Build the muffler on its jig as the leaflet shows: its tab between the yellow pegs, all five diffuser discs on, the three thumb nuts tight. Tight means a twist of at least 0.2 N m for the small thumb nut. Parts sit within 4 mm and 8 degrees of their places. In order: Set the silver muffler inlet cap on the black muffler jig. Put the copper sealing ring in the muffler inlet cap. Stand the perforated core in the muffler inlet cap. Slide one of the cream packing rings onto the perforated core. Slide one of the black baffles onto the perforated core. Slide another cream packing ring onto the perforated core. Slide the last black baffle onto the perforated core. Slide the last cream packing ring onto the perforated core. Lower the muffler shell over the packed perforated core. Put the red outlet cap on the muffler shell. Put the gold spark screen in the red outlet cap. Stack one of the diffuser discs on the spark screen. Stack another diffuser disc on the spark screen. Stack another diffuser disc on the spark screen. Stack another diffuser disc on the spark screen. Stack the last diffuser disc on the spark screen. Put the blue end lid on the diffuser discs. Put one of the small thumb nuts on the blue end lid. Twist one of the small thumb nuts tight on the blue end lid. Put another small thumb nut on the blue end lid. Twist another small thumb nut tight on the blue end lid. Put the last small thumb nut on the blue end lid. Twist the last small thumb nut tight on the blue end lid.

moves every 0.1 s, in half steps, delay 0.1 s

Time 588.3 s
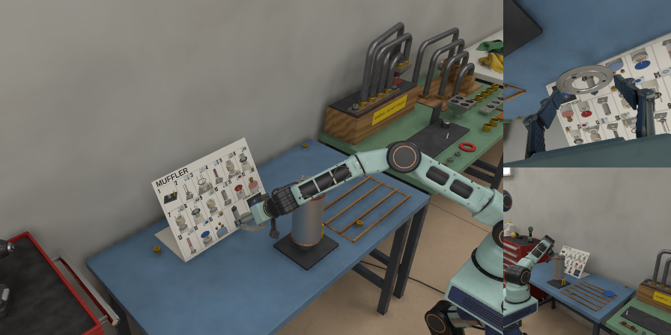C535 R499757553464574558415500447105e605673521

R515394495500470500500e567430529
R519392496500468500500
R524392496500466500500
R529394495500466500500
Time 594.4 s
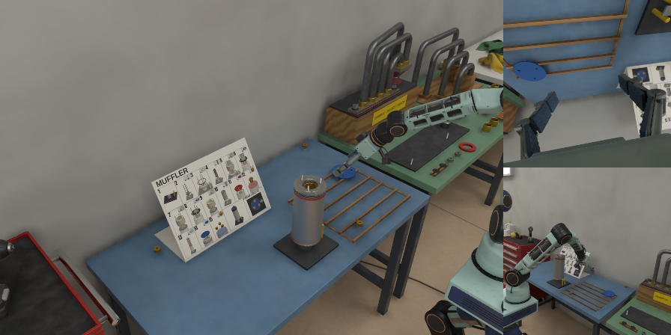C535 R585741606454582534440500420120e689644546

R522548595498524496500
R525546595498522496500
R524544596498522496500
R526544596498522496500
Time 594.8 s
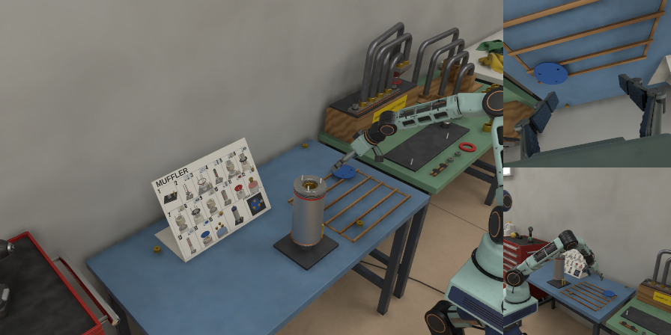C535 R591751627463584539428500431120e684654556

R527542594498520496500
R531536592499518497500e488558537
R530530583498516499500
R525520561500512500500
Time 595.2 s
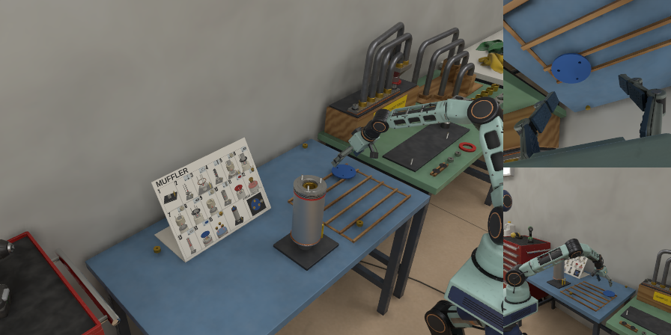C535 R597761647471586541419500442120e680666565

R516512539501506498500
R509504520
R503502507500502500500
hold
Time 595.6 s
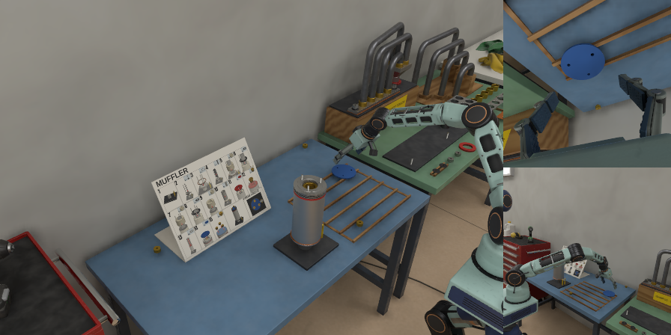C535 R600763655473587542416500445120e679673568

hold
hold
R496528507
R492558512
R491572511
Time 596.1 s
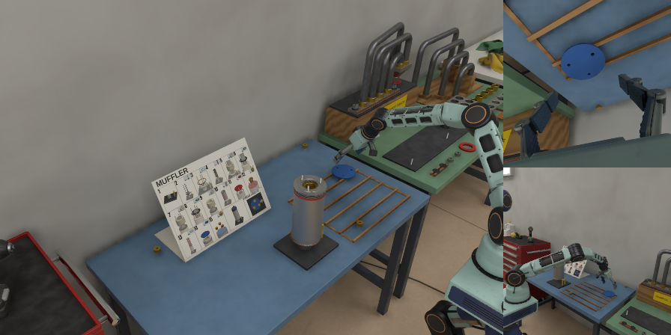C535 R600765655473587542416500446120e678674569

R496566507500500500500
R498550503e492532512
R500534500e497522508
R500514500
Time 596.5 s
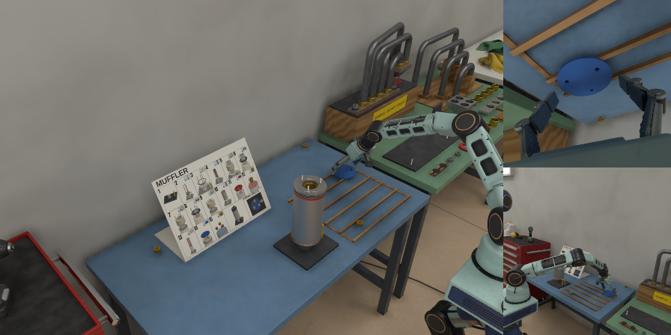C535 R599779657473587541416500446120e675682572

R500504500
hold
hold
R500500500500500500481
hold
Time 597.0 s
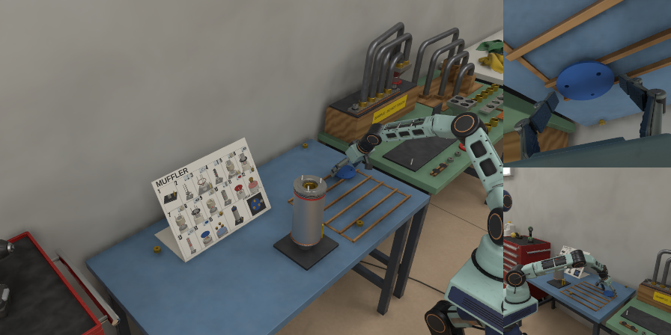C535 R599781657473587542416500446120e675683572

hold
hold
hold
hold
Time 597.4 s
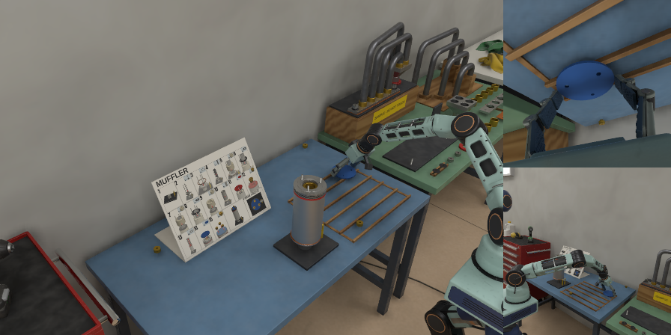C535 R599781657473587542416500446105e675683572

R498482496500500500495
R495454490
R489426476
R483414460
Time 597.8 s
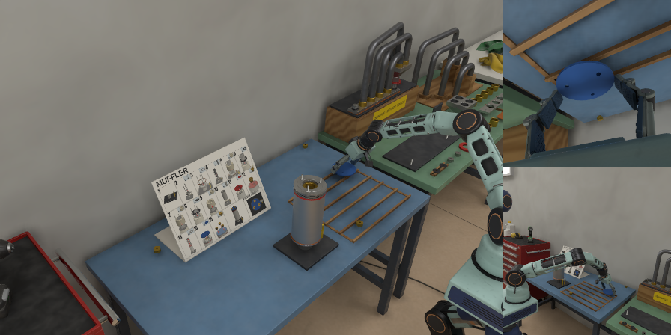C535 R598775655473587542416500446105e675680571

R476412449e502436471
R470414443e502438468
R469420437e498440466
R467424433
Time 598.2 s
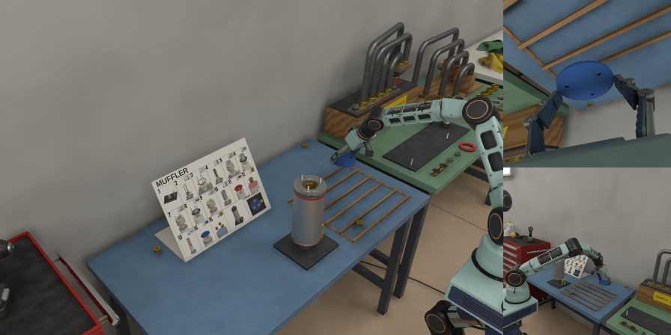C535 R593756644473587542416500446105e676666564

R466426431
R465428430
R464432427
R464432427e493456460
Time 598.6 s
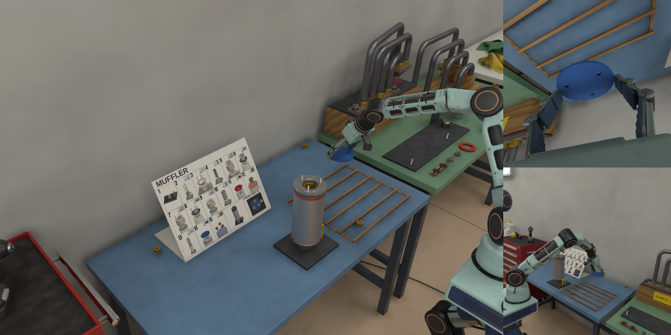C535 R585740629473587542416500446105e674653555

R462434426e493460460
R464438427e489462457
R462440423e488466456
R461438420500500500500e488468456
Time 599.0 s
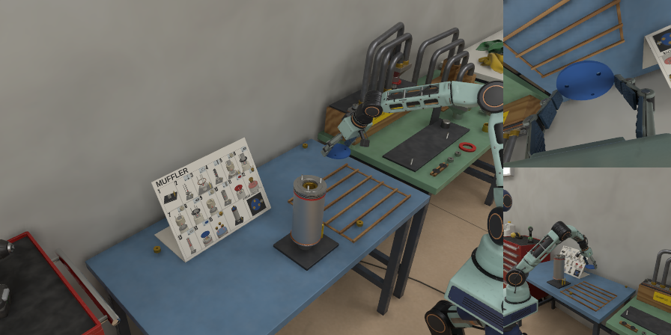C535 R577726612473587542416500446105e672643545

R461442420
R461446420
R459448416500498500500
R459448416
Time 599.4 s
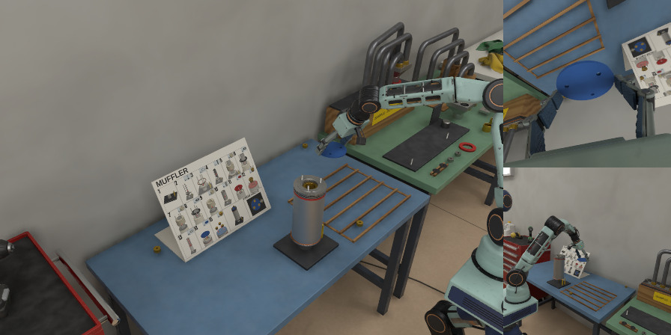C535 R569713595473587542416500446105e669636535

R461452417e483484468
R460454415e481488471
R458456414e476490470
R455460411500500500500e472492473
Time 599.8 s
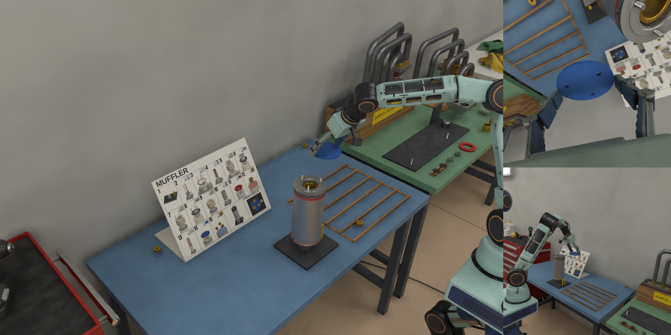C535 R560702576473586542416500445105e664632527

R455466411e470494476
R456470410e469498478
R460476415e470500480
R463486424e469502485
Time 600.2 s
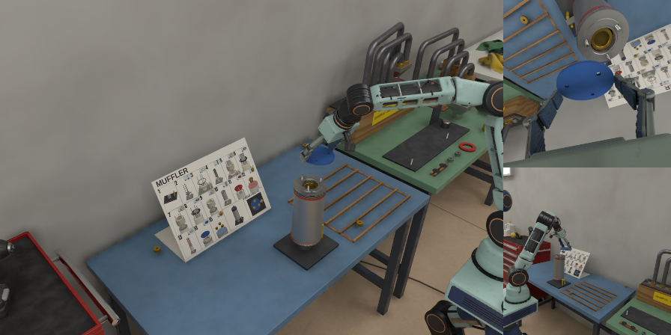C535 R550695556473586543416501445105e658631521

R471496441e475504491
R481506464e484504495
R492510483501500503500e494502498
R497512493
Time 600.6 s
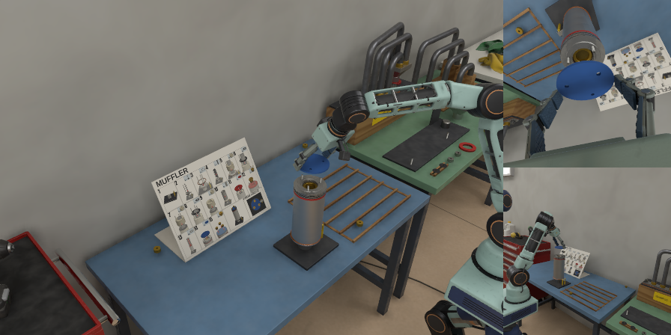C535 R545695545473586543416501446105e651632519

R500510500
hold
hold
hold
hold
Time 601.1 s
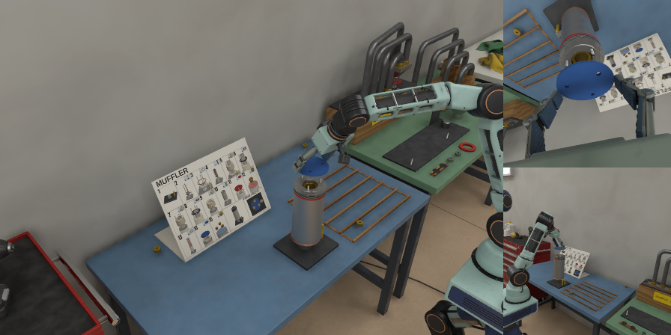C535 R544697545472586543416500446105e652632519

hold
R501524498
R502546497
R501550498
R501540498498502499500
